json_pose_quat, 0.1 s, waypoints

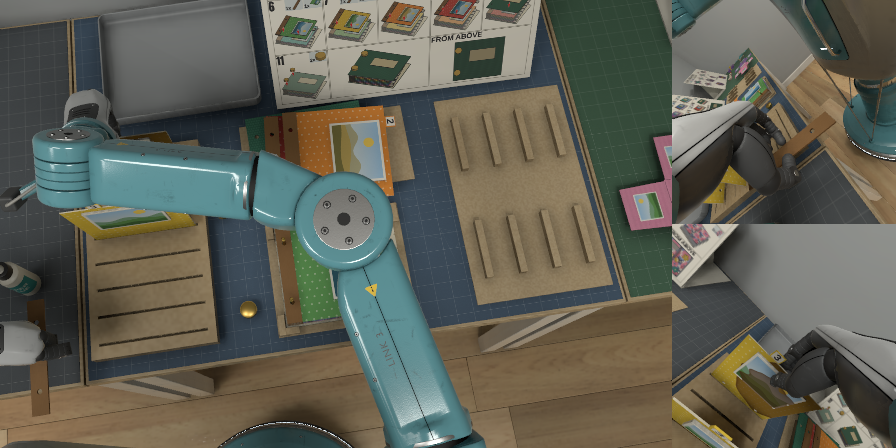R 599 103 171, 5 -2 -100, 100 8 5, 0, tips 17 41 124, 21 53 125, 6 53 125. L 346 228 92, 0 0 -100, -1 100 0, 9, tips 17 -30 107, 18 -62 109, 6 -45 64. Base. Camera 199 -143 979, 29 -4 -95, -14 -99 0
{"right": {"position": [0.599, 0.103, 0.171], "rotation": [0.028, 0.679, 0.734, 0.010], "gripper": 0.000, "thumb": [0.017, 0.041, 0.124], "index": [0.021, 0.053, 0.125], "middle": [0.006, 0.053, 0.125]}, "left": {"position": [0.346, 0.228, 0.092], "rotation": [0.002, -0.005, 1.000, -0.001], "gripper": 0.009, "thumb": [0.017, -0.030, 0.107], "index": [0.018, -0.062, 0.109], "middle": [0.006, -0.045, 0.064]}, "base": [0.000, 0.000, 0.000]}

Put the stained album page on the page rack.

{"right": {"position": [0.599, 0.104, 0.162], "thumb": [0.022, 0.081, 0.099], "index": [0.018, 0.026, 0.108], "middle": [0.005, 0.037, 0.116]}, "left": {"rotation": [0.000, 0.000, 1.000, 0.001], "gripper": 0.000, "thumb": [0.017, -0.032, 0.105], "index": [0.019, -0.057, 0.105], "middle": [0.006, -0.044, 0.065]}}
